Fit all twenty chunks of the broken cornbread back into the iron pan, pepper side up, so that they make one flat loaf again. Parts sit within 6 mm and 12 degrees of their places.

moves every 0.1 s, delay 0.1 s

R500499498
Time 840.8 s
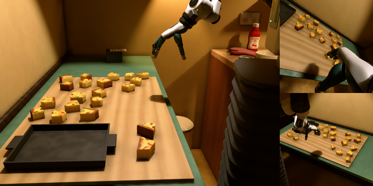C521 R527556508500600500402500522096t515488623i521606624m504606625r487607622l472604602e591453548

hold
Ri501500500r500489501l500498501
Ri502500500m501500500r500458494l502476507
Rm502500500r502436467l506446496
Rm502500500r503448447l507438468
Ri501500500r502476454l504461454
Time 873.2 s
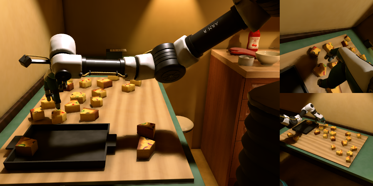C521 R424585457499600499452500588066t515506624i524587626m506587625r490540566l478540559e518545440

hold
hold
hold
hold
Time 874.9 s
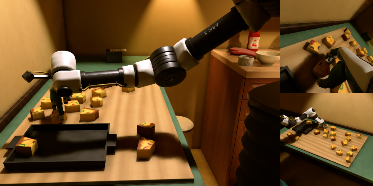C521 R425597459500600500456500590067t515506624i524588626m506588625r490540566l478540559e519548436

Rt500505500i500496500m500495500
hold
Ri500496500m500495500
Rt500504500i500495500m500495500
Rt500504500m500495500
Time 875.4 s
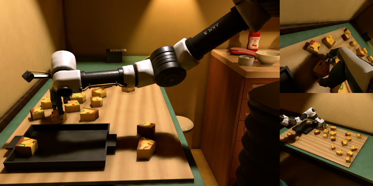C521 R425597459500600500456500590058t515511624i524584626m506583625r490540566l478540559e519548436

Rt500504500i500495500m500495500
Rt500504500i500495500m500495500
Rt500499500i500495500m500499500
Rt500501500i500499500
Rt500506499i499499499m500498499r500500499
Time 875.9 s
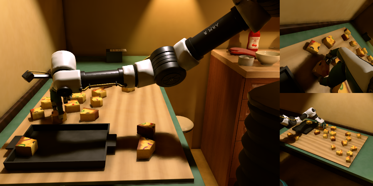C521 R425597459500600500456500590051t515512625i524578626m506578626r490540566l478540559e519548436

Rt501511499i499497499m500495499r500500497l501500497
Rt501510499
R501493500i500495500r500500497
R502486500m500495499r500500497l501500498
R502476498t500509499r500500497l501500498
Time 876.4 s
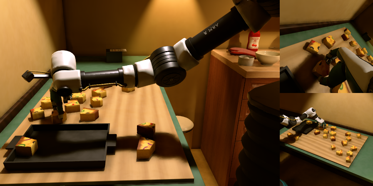C521 R425596459500600500456500590049t515514624i524578625m507578625r490540563l479540557e519547436

R502468495499501500500r500500497l500500498
R503470485500503500500
R504481469500506500500r500500497l500500498
R505492453500509500500
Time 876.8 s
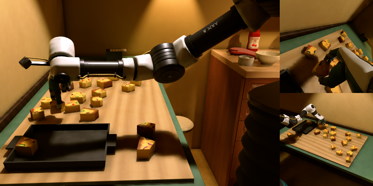C521 R426585455500600500459500591049t515514624i524578625m507578625r490540560l479540554e517547435

R506496446500510500500
R507498441500511500500r500501498l500501498
R506498441500512500500
R506498441500512500500
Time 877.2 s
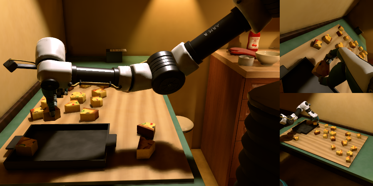C521 R428584435500600500471500596049t515514624i524578625m507578625r491540558l479540552e515549421

R507498444500511500500r499502499l500501499
R506498452500509499500
R504498466500507500500
R503498481500504500500
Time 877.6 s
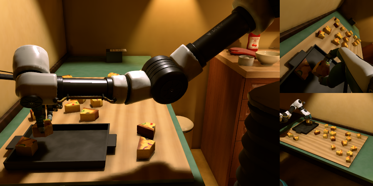C521 R430584411500600500487500599049t515514624i524578625m507578625r490542556l478541551e513546401

R503498493
R502498499
hold
hold
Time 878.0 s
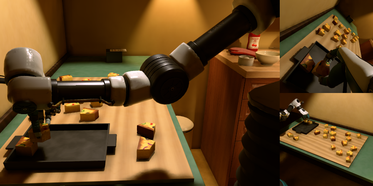C521 R430584406500600500490500600049t515514624i524578625m507578625r490542556l478541551e512544396

R503501499
R504504498
R504505498
R503505499
